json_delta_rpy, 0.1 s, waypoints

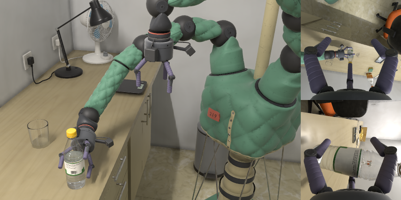R 791 -46 85, 56 79 -26, -28 47 84, 102. L 554 56 362, 0 0 -100, 0 100 0, 102. Camera 1110 799 773, -52 -73 -44, -82 57 2

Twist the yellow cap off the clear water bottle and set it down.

{"right": {"position": {"x": 0.5, "y": 0.0, "z": -14.1}, "rotation": {"roll": -0.3, "pitch": 0.3, "yaw": 0.3}}, "left": {"position": {"x": -0.1, "y": -0.4, "z": 0.2}}}
